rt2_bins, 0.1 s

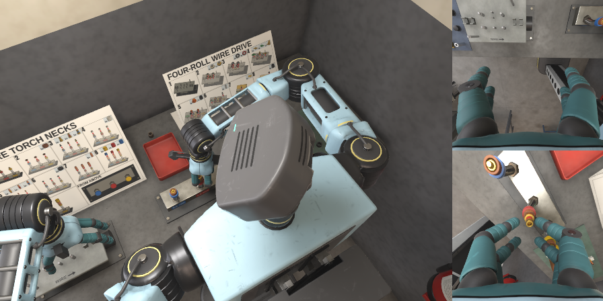R 342 21 162, 0 0 -100, 82 -57 0, 22, tips 19 -20 131, 19 19 131, -19 20 131, -19 -19 131. L 244 375 333, 0 0 -100, 0 -100 0, 112, tips 19 66 131, 19 -66 131, -19 -66 131, -19 66 131. Base. Camera -88 165 1079, 45 -23 -86, -49 -87 -2

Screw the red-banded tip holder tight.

0 131 127 128 128 128 160 205 128 128 128 128 128 128 128 128 128 128 128 128 128 128 128 128 128 128 0 128 128 128 128 128 128 128 128 128 128 128 128 128 128 128
